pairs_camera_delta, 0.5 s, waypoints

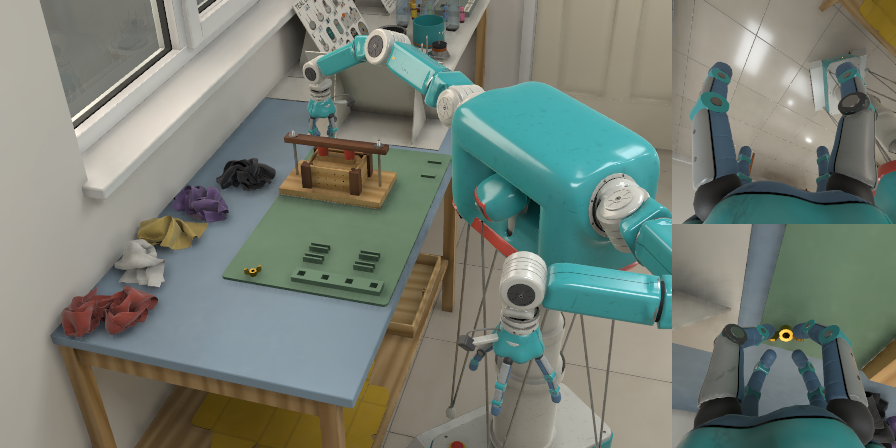R -38 -268 2469, 6 82 57, -70 44 -56, 32, tips 0 -23 123, 23 0 123, 0 22 123, -22 0 123. L 297 261 1367, 6 82 57, -84 -27 47, 126, tips 0 73 123, 73 0 123, 0 -73 123, -73 0 123. Base. Camera 1224, -6 -82 -57

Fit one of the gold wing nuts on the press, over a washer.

R: position x=+0 y=+9 z=+3 grip=-1 thumb thumb_x=+0 thumb_y=+1 thumb_z=+0 index index_x=+0 index_y=+0 index_z=+0 middle middle_x=+0 middle_y=+0 middle_z=+0 ring ring_x=+0 ring_y=+0 ring_z=+0 | L: position x=+0 y=+0 z=+0 | base forward=+0 left=+0 turn_left=+0.0
